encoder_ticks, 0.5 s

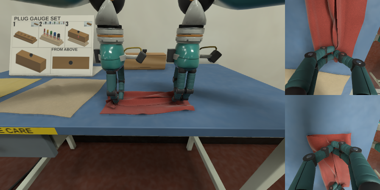R joints 85 45 -71 93 83 -86 -115, 493 -107 879, 1 1 -100, -100 1 -1, 0, tips 0 -6 145, 12 4 145, -12 6 146. L joints 89 41 -75 91 83 -86 69, 487 78 879, 1 3 -100, -100 0 -1, 0, tips 0 11 144, 12 -3 145, -12 -2 146. Torso joints 467. Base. Head 0 29. Camera 198 0 1043, 88 0 -48, 0 -100 0
3017,2565,1244,3104,2988,1070,741,0,0,-6,145,12,4,145,-12,6,146,3061,2515,1199,3087,2994,1072,2834,0,0,11,144,12,-3,145,-12,-2,146,467,0,0,2048,2049,2373

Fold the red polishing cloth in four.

3017,2565,1244,3104,2987,1070,741,54,0,-34,145,12,38,146,-12,38,146,3060,2516,1199,3088,2993,1073,2835,54,0,39,145,12,-32,146,-12,-32,146,467,0,0,2048,2049,2373
